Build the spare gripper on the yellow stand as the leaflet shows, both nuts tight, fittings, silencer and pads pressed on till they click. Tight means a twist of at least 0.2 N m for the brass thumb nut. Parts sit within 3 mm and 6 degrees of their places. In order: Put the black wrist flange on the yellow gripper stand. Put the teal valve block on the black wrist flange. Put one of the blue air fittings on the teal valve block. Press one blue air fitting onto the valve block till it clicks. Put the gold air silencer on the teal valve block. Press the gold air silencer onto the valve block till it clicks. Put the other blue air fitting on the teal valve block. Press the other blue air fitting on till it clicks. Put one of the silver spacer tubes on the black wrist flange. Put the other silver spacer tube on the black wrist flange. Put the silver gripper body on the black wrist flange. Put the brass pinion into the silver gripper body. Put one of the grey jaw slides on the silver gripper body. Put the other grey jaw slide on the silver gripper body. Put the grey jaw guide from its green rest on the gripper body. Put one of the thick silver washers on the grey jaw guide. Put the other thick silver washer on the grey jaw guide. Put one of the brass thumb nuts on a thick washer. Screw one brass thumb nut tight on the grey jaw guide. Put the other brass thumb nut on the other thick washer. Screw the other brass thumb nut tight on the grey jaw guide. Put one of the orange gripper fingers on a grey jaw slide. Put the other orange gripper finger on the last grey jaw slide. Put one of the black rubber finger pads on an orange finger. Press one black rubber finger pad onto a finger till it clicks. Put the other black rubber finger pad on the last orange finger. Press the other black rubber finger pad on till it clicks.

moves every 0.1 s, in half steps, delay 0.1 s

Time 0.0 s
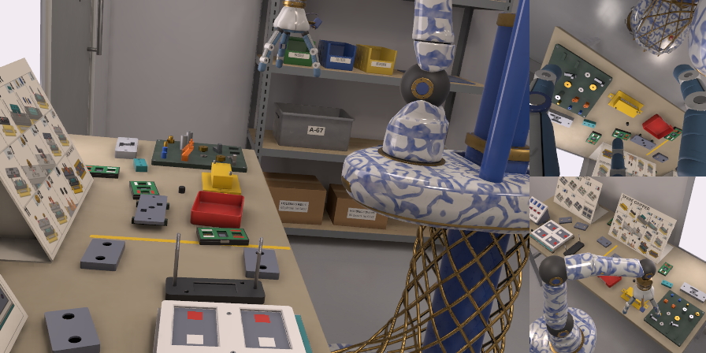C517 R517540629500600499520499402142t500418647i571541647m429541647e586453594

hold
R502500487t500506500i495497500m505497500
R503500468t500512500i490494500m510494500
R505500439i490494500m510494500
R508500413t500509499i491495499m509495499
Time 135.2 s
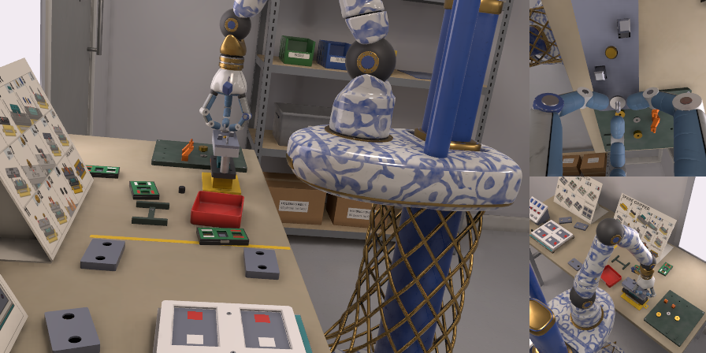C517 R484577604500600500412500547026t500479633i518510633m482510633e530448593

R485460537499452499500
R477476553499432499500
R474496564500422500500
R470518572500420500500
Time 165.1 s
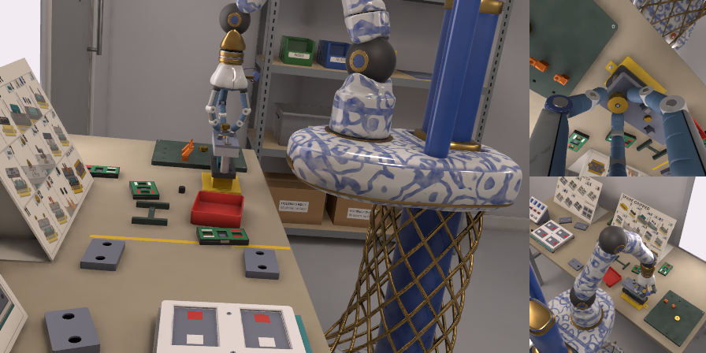C517 R484576603501600499557499418031t500476647i520511647m480511647e533449604

R501500501500392500500t500504500i497498500m502499500
R500500500500408500500t500506500i495497500m504498500
R500500500500430500500t500506500m504498500
R500500500500462500500t500506500i495497500m504498500
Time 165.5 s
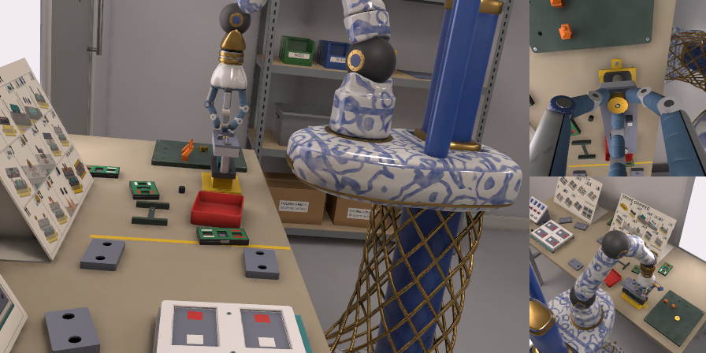C517 R484576603501600499593499464023t500481647i517509647m482510647e534450609

Rt500502499i498499499m502499499
R500500500500502500500t500505497i494496496m506497497
R501500499500508500500t500508496i490493494m510495495
R501500499500530500500t500507497i492494495m508496496
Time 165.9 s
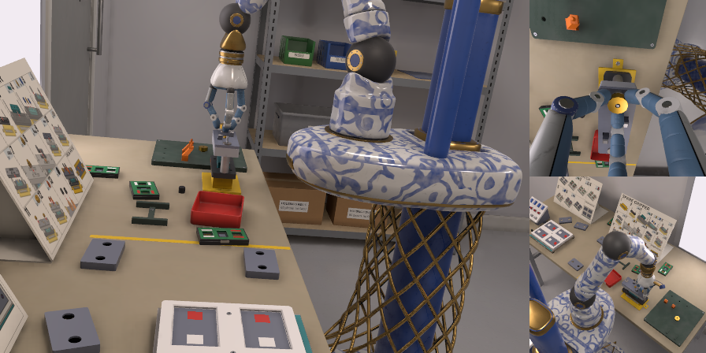C517 R484576603501600499594499467021t500482647i515509647m483509646e534450609

R500498500500554500500i492495496
R500498500500580500500
R500498500500602500500t500507497i491496496m507495497
R500498500500610500500t500508496i490495495m508494496
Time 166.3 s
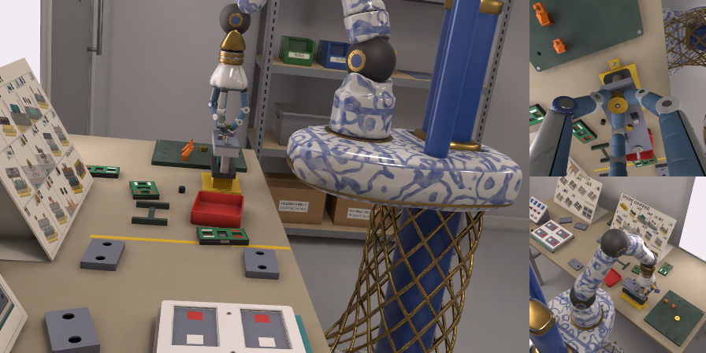C517 R484576603501600499560499420021t500482647i516508647m484510646e533449605

R500498500500612500500t500509496i489494494m509494495
R500498500500610500500i488494494m510494495
R500498500500610500500
R500498500500610500500
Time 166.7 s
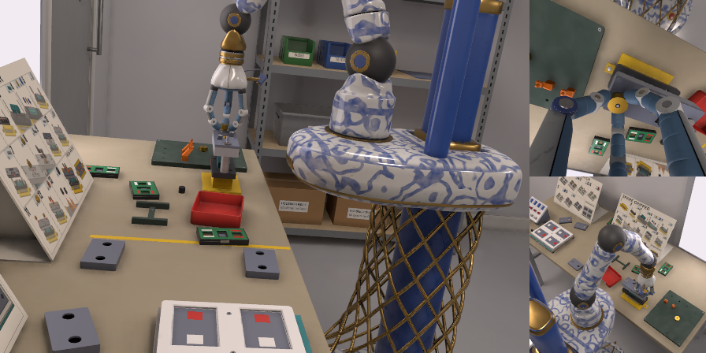C517 R484576603500600499479499402020t500482646i516509646m484510646e532448600

R500498500501610499500
R500498500501612499500
R500498500500610500500
R500498500500610500500
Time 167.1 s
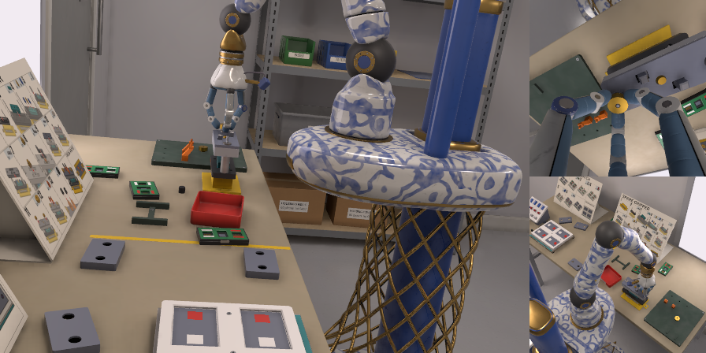C517 R484576603501600499413500451020t500482646i516509646m484510646e531448596

R500498500500610500500
R500498500500610500500
R500498500500612500500
R500498500500612500500
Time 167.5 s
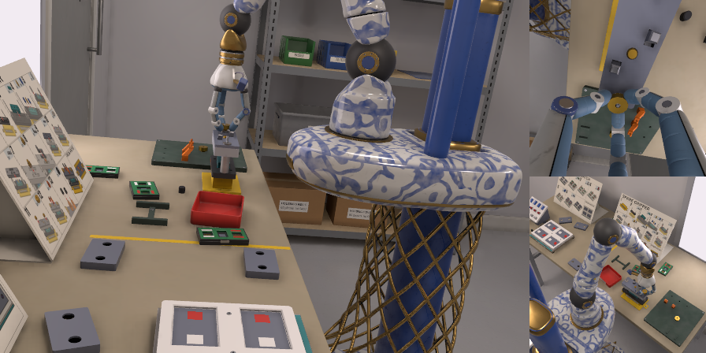C517 R484576604501600499410501544020t500482646i516508646m484510646e530448592

R500498500500610500500m509493495
R500498500500610500500
R500498500500610500500
R500498500500610500500
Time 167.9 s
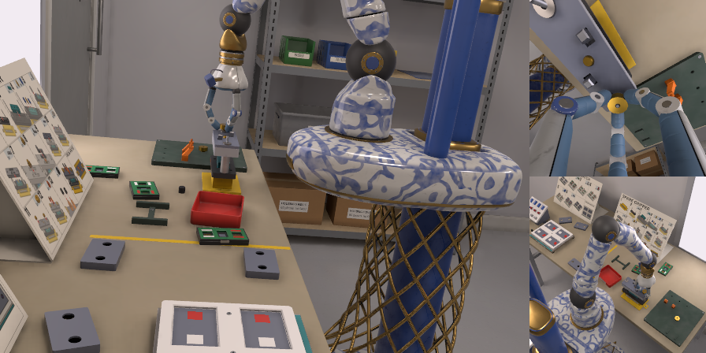C517 R484576604501600499464501593020t500482647i515509646m484509646e529448588

R500498500500610500500
R500498500500610500500
R500498500501612499500
R500498500501612499500
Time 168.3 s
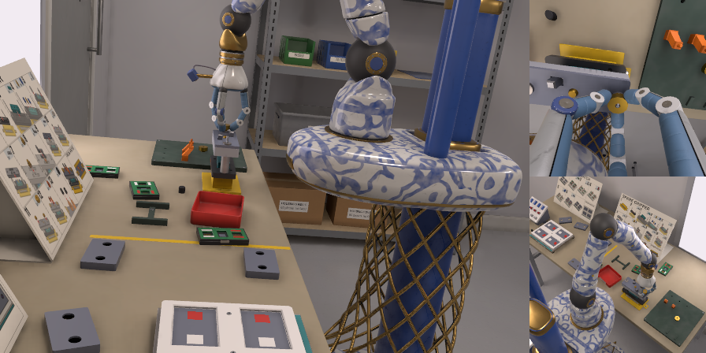C517 R484576604501600499547500589020t500482647i515509646m484509646e528448584

R500498500501606501500
R500498500501590501500
R500498500500570500500e499500493
R500498500500538500500
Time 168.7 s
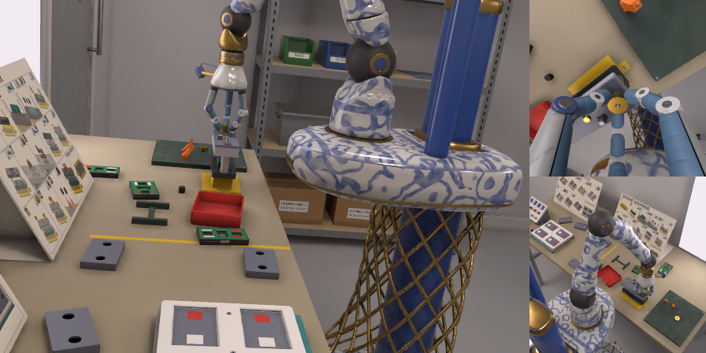C517 R484576604500600500593500538020t500482646i515509646m484509646e527449581

R500498500500512500500
hold
hold
Rt500504498i494497497m505497498
R500498500500494500500t500501500i500500501m501500500
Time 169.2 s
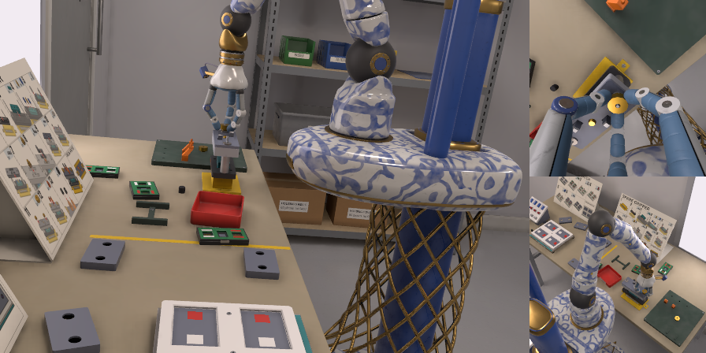C517 R484576604500600500594500533020t500482647i516509646m484509646e527449580

R500498500500470500500t500499500i501500500m499500500
R500498500500444500500t500498500i501501500m499501500
R500500500500418500500t500498499i502500499m498501499
R500500500500398500500t500497499i502500499
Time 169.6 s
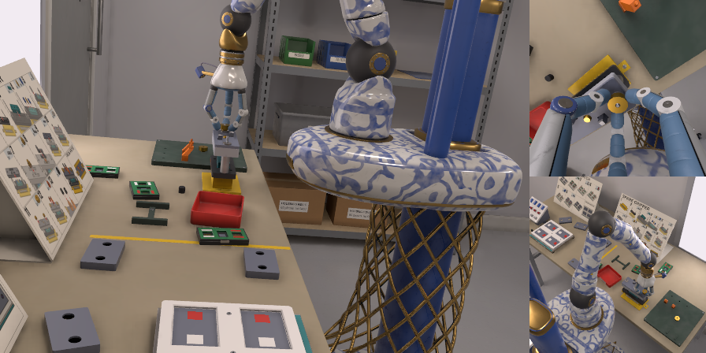C517 R484576604500600500580500560024t500480647i517511647m482510646e528448583

R500500500500390500500t500497500i503501499m498501500
R500500500500390500500
R500500500500390500500i502501500
R500498500500390500500t500499500
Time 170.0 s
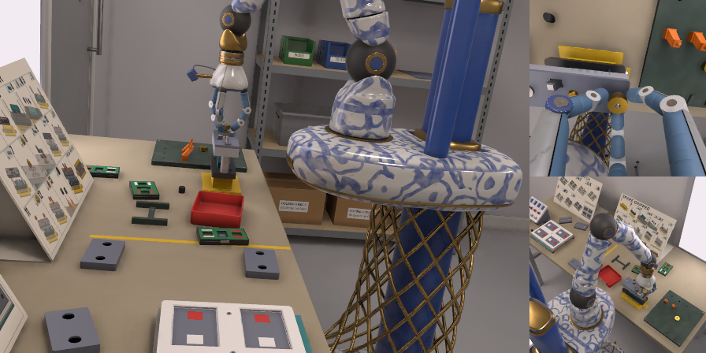C517 R484576604500600500498500600029t500477646i520511646m481511646e529448587

R501498501500390500500
R503500500499390499500
R500500500499390499500
R500500500500390500500
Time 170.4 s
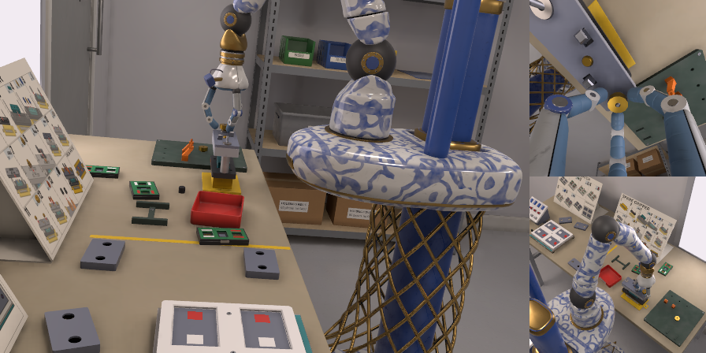C517 R484576604501600500431501572030t500477646i520511646m480511646e530448591

R500500500500388500500
R500500500500388500500
R500500500500390500500
R500500500500390500500
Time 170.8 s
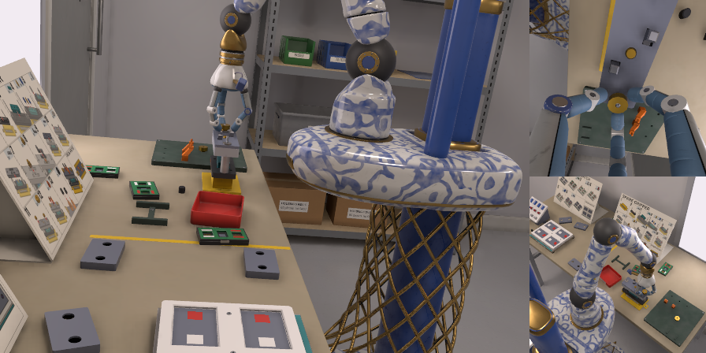C517 R484576603500600500400500494030t500477646i520511646m480511646e531447594

R500500500500390500500
R500498500499390499500
R500498500499390499500
R500500500500390500500e506502524
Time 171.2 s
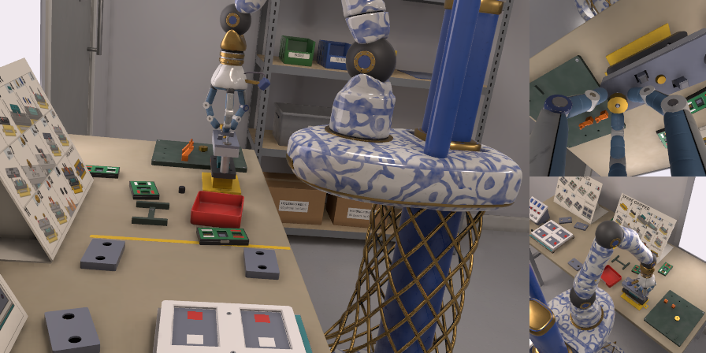C517 R484576603501600499439500421030t500477646i520511646m480511646e531448598

R500500500500390500500
R500500500500390500500
R500500500500390500500
R500500500500390500500
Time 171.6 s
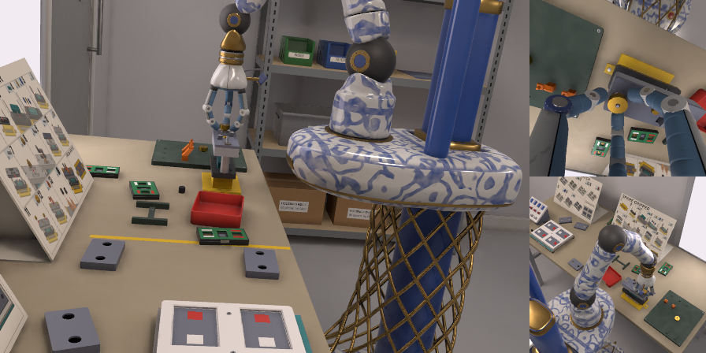C517 R484576603501600499520499402030t500477646i520511646m480511646e532448603

R500500500499390501500
R500500500499392501500t500502500i498499500m502499500
R500500500500408500500t500505500i496498500m503498500
R500500500500430500500m504498500
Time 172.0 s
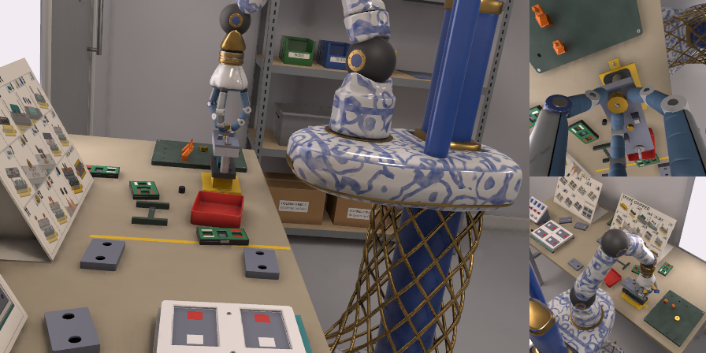C517 R484576603501600499585499448029t500478646i520511646m481511646e534449608

R500500500500462500500t500505500i496498500m504498500
Rt500505500i496498500m500501500
Rt500502499i498499499m502499499
R500500500500508500500t500505498i494496497m507496497
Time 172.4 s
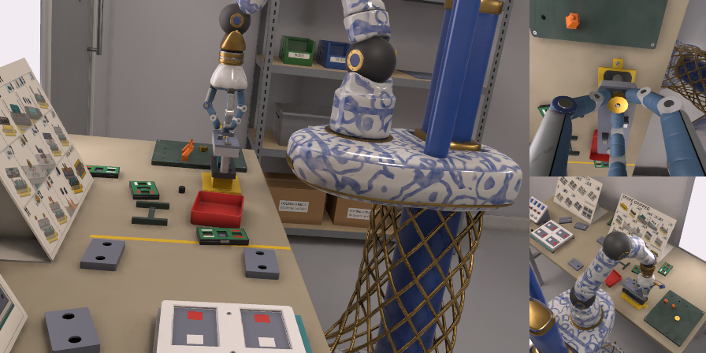C517 R484576603501600499595499470022t500482647i517510647m483510647e534450610

R500500500500530500500t500507496i491494495m510494495
R500498500500554500500t500505497i493496496m508496496
R500498500500582500500m507496497
R501500501500602500500t500506497i492496496m507495496
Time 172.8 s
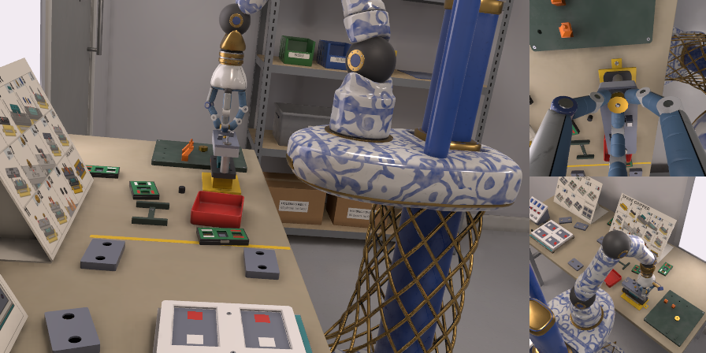C517 R484576603501600499576499435021t500482646i516509646m484510646e533449607

R501498501500608500500t500507497i491496496m508494496
R500498500500610500500t500508497i490495496m509493495
R500498500500610500500
R500498500501610499500
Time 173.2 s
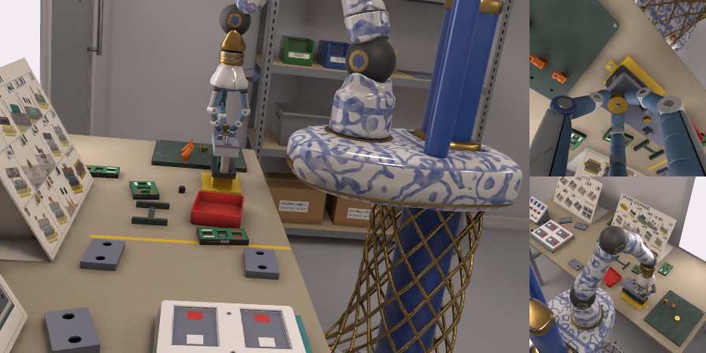C517 R484576603500600499501499400020t500482646i516509646m484509646e532448602

R500498500501612499500
R500498500500612500500
R500498500500610500500
R501498499500610500500
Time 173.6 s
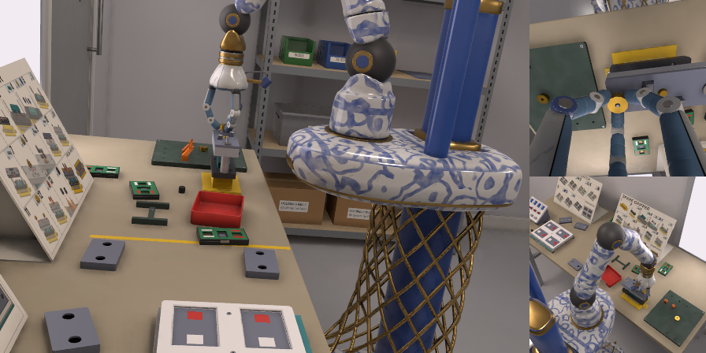C517 R484576603501600499425500433020t500482646i516509646m484509646e531448597

R501498499500610500500
R500498500500610500500
R500498500500612500500
R500498500500610500500
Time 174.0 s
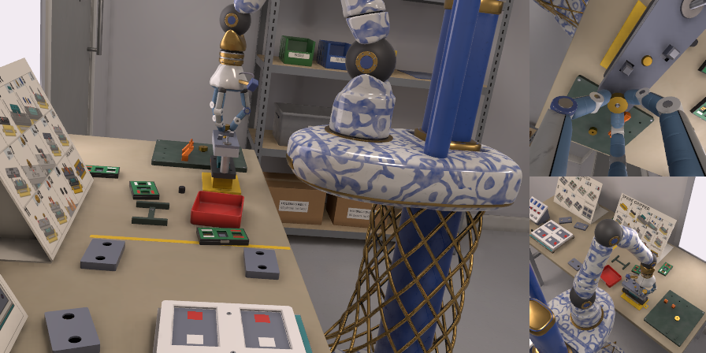C517 R484576604501600499400501502020t500482646i516509646m484509646e530448593

R501500499500610500500
R501500499500610500500
R500498500500612500500
R500498500500612500500
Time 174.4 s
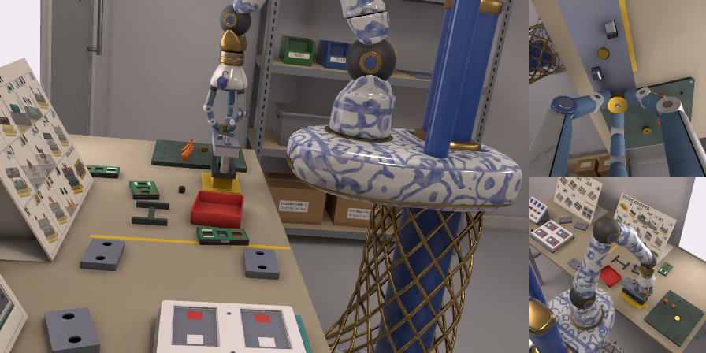C517 R484577604500600499436501577020t500482646i515509646m484509646e529448589

R500500500500610500500
R500500500500612500500
R500498500500610500500
R500498500500610500500
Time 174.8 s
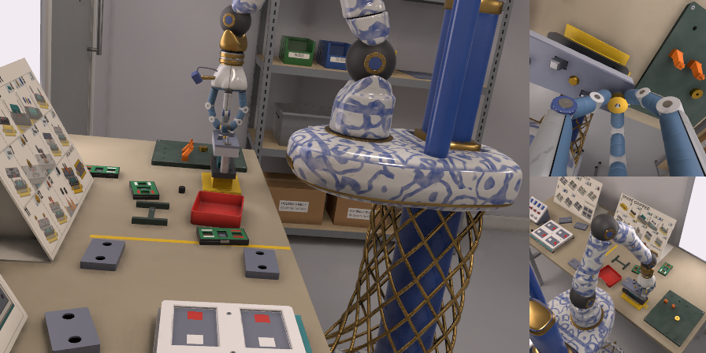C517 R484577604500600499526501597020t500482646i515509646m484509646e528448585

R500500500500612500500
R500498500501608499500e497502484
R500498500501592499500
R500500500500570500500
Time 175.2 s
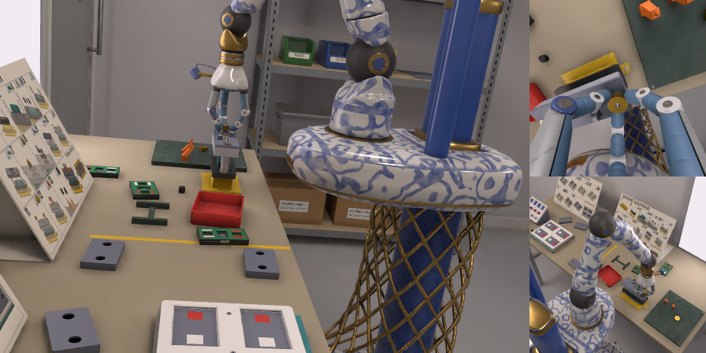C517 R484577604501600500587499549020t500482646i516509646m484509646e527449581

R500498500500540500500
hold
hold
Rt500506497i493496496m506495496
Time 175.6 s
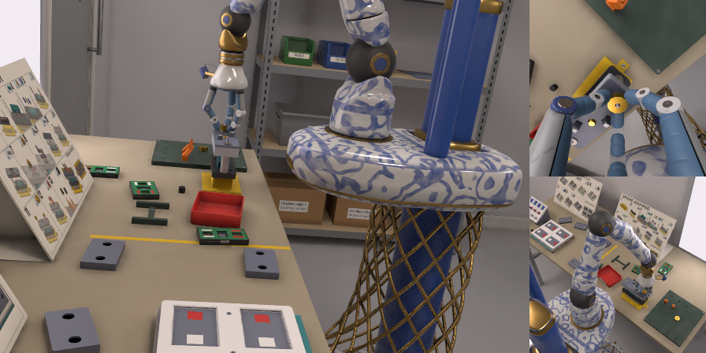C517 R484577604501600500594499533020t500482646i516509646m484509646e527449580

R500498500500494500500t500502499i498498499m502498499
R500498500500470500500t500499500i501500500m499500500
R500498500500444500500t500499500i501501500m499501500
R500500500500418500500t500498500i502500500m499501500
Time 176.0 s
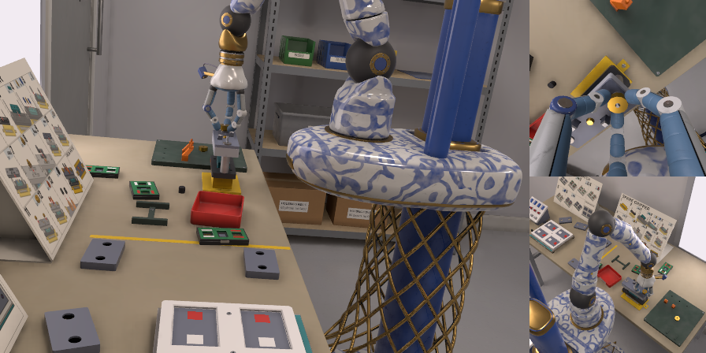C517 R484576604501600500585499553023t500480647i517510647m483509646e527448581

R500500500500398500500t500498500i502500500m498502500
R500500500500392500500t500497500i502501500
R500500500499390501500
R500500500499388501500i502501500
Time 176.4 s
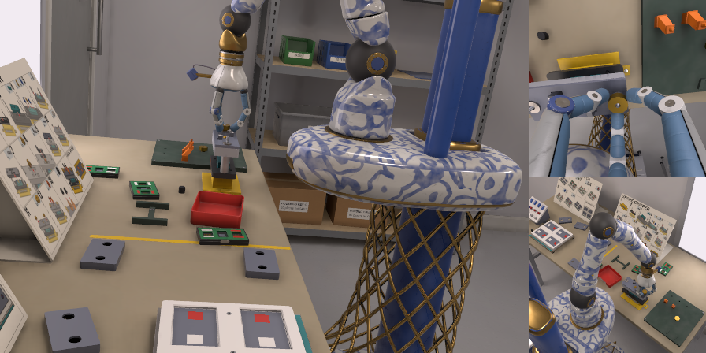C517 R484577604500600500530500596028t500478647i519511647m481511646e528448586

R501498501500390500500m499501500
R501498501500390500500
R500500500500390500500
R500500500500390500500
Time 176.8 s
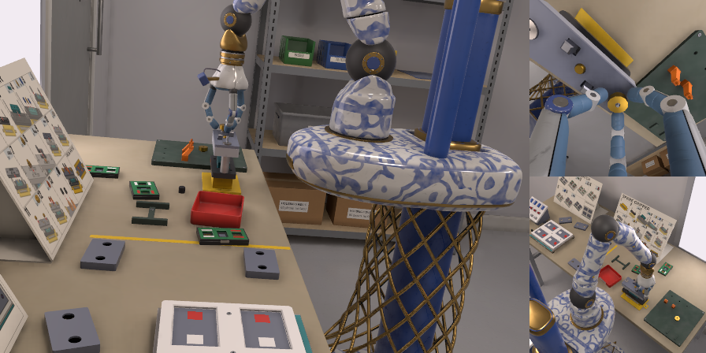C517 R484576604500600500447500585030t500477647i520511647m480512646e530448590

R500500500500390500500
R500500500500390500500
R500500500500388500500
R500500500500390500500
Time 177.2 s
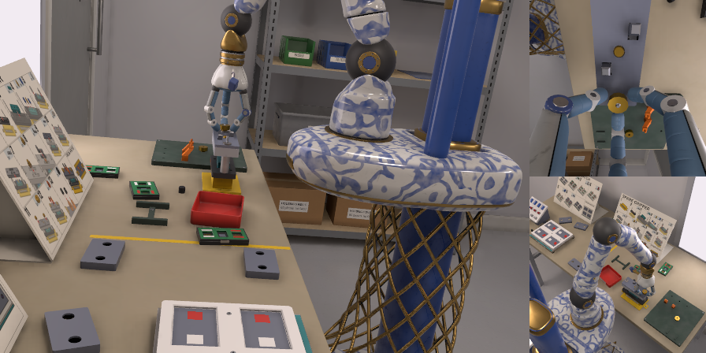C517 R484576603500600499400500506030t500477647i520511647m480512646e530448593

R500500500501390499500
R500498500501388499500
R500498500499390499500
R500500500499390499500
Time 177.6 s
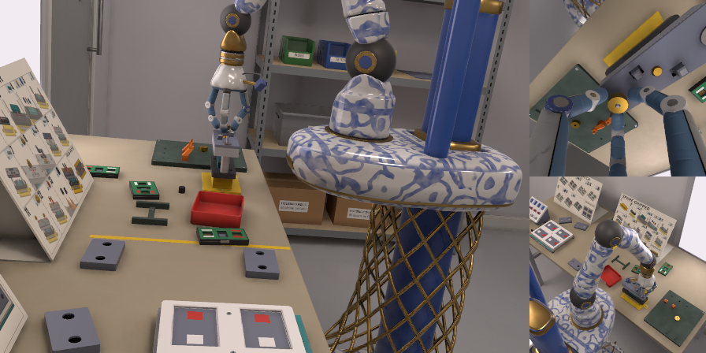C517 R484576603501600499430500429030t500477647i520511647m480512646e531448597

R500500500500390500500e504502526
R500500500500390500500
R500500500500390500500
R500500500500390500500
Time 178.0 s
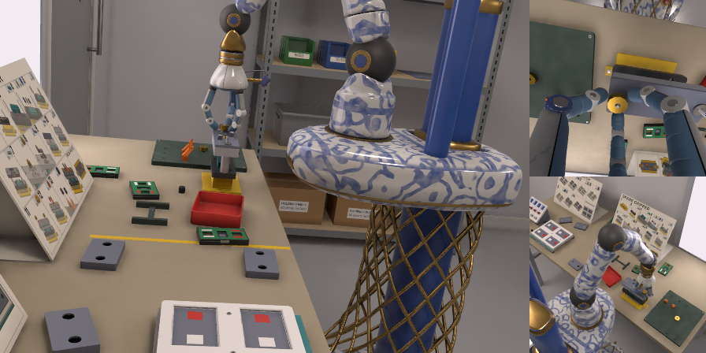C517 R484576603501600499498499400030t500477647i520511647m480512646e532448602

R500500500499390501500
R500500500499388501500
R500500500500388500500
R500500500500390500500
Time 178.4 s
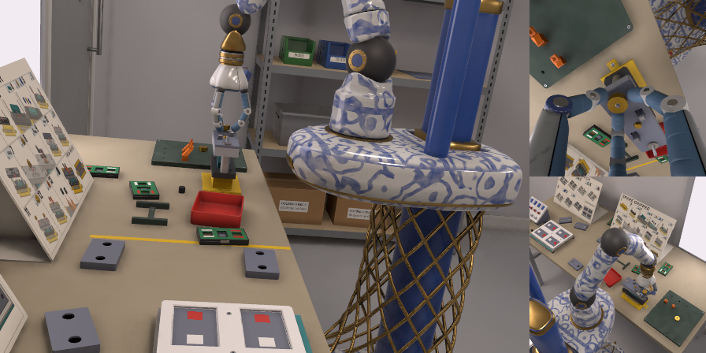C517 R484576603501600499574499433030t500477647i520511647m480512646e533449608

R500500500500394500500t500503500i497499500m502499500
R501500501500408500500t500505500i496498500m503498500e511510536
R500500500500430500500t500505500i496498500m503498500e512516546
R500500500499462501500i496497500m503498500e509512537
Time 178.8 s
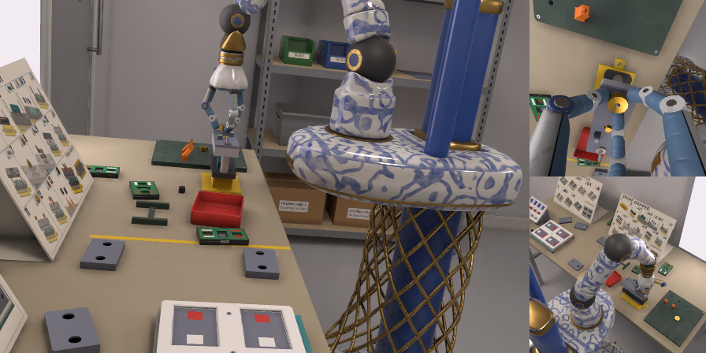C517 R484576603501600500600499507024t500480647i517510647m482510646e535452616

Rt500499500i496497500m504498501
R501500499500502500500i495497500m500500501e502504511
Rt500505498i496498498m503498498e502506514
R500500500500502500500t500509497i492497496m506496496
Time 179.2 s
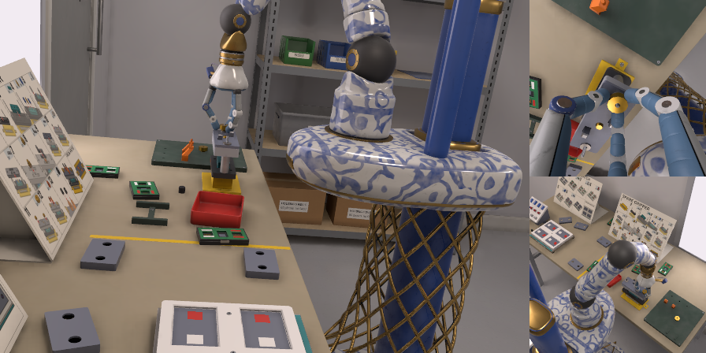C517 R484576603501600499599499510023t500480647i516508648m483509647e536453619

R500500500500506500500i492496495m507496496e501504507
R500500500500528500500t500505498i495497497m505498498
R500500500500552500500
R501498499500578500500
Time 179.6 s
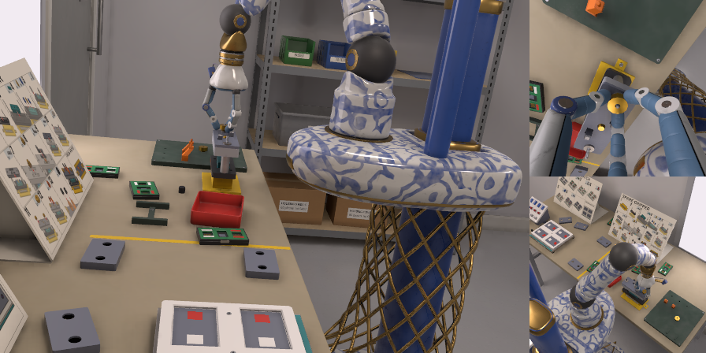C517 R484576603501600499599499489021t500481647i516508647m484510646e535453618

R501498499500600500500t500505498i494498497m504497498
R500500500500610500500t500506498i492498497m505496498
R500500500500610500500i491498496m505496497
R500498500500610500500t500507497m506495497
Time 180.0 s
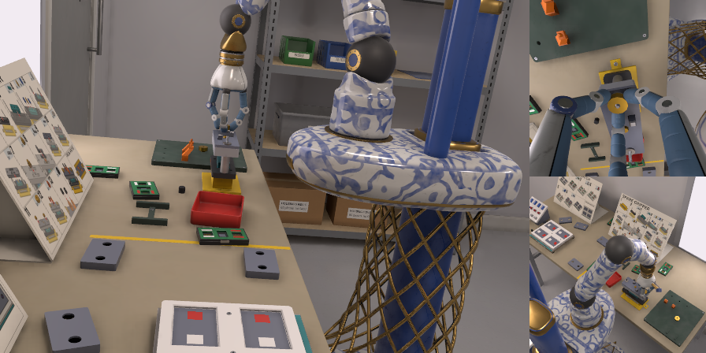C517 R484577603500600499569499428021t500482647i516508646m484510646e534450611

R500498500500608500500
R500500500500610500500
R500500500500610500500
R499498499500608500500
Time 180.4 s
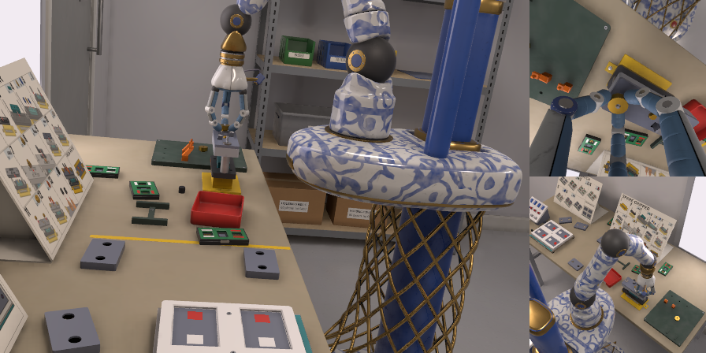C517 R484577603500600499492499400021t500482646i515509646m484510646e533449604

R499498499500608500500
R500498500499610499500
R500498500499610499500
R500500500500608500500
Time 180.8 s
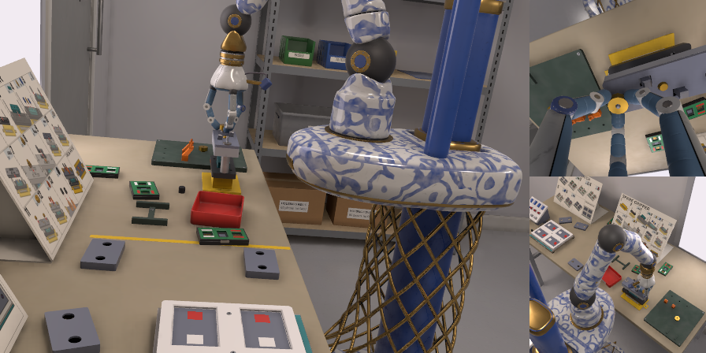C517 R484577603501600499414500448021t500482646i516509646m484510646e532448600

R500500500500608500500
R500498500500610500500
R499498501500606500500
R500500500500590500500
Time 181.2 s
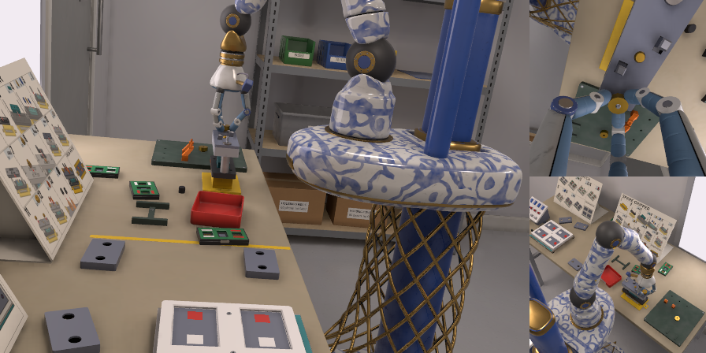C517 R484577603500600499404501529021t500482646i516508646m484510646e531448595

R500500500500570500500
R500498500500538500500i491499497
R501498501500512500500t500504498i493501498m503496498
Ri492501498m503495498
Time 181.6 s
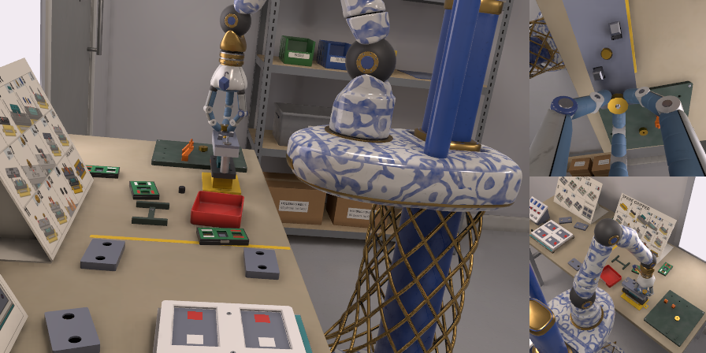C517 R484577603500600499419501558020t500482646i516508646m485511646e530448594

Rt500505498i491501497m504494497
Ri490500496m505494497
R499500501500508500500t500507497i488499495m507493496
R499500501500546500500t500508496i486499494m508492495
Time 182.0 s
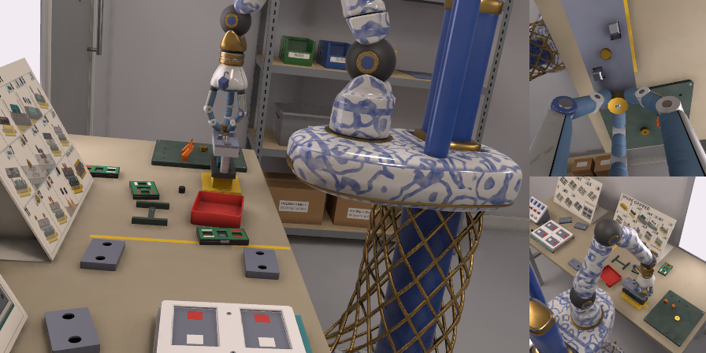C517 R484577603500600499420501560020t500482646i516508646m485511646e530448594

R500498500500588500500
R500498500500606500500
R501498501500602500500m509491495
R501498501500564500500t500507498i487500496m507491496
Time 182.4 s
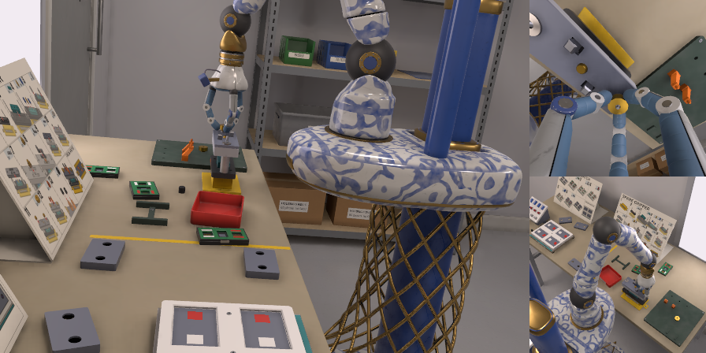C517 R484577603500600499480501598020t500483646i516507646m485512646e529448590

Rt500507497i486501495m508490495
hold
hold
R501500501500522500500
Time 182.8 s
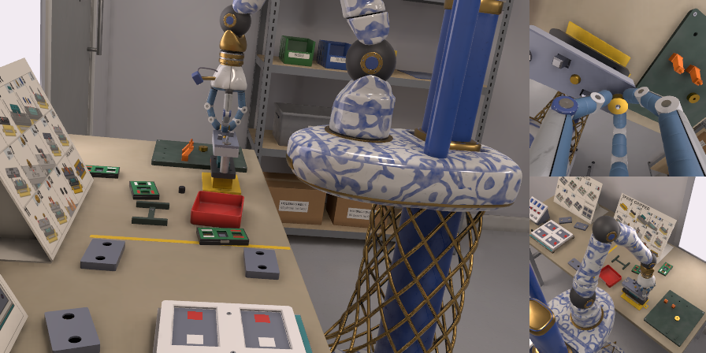C517 R483577603500600499489501599020t500483646i516507646m485512646e529448590

R501498501500544500500m507488495
R503498500501548499500
R503500500501546499500
R503500500500528500500
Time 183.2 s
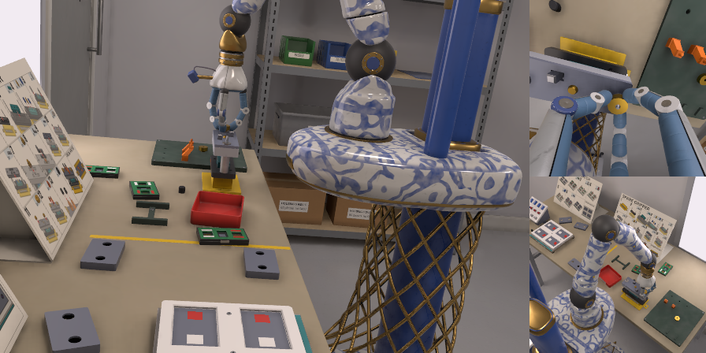C517 R483577604500600500523500597020t500483646i516507646m485512646e529448588

R503498500500510500500
Rt501507497m505487495
hold
R501500499500502500500t501509497i489495495m505487495
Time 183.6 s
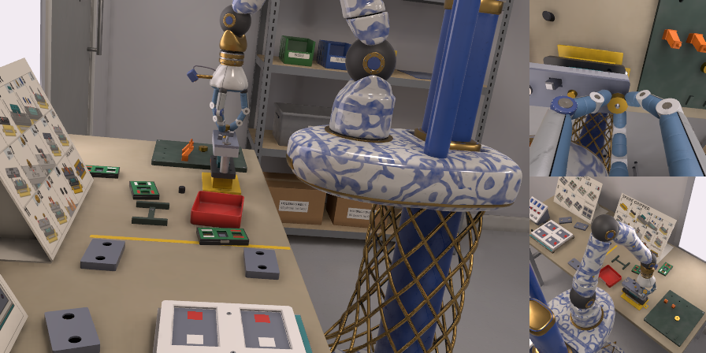C517 R484577604500600500527500596020t500482646i513512646m486511646e529448588

R501500499500522500500
R501500499499542499500
R501500499499548499500
R500500497500546500500
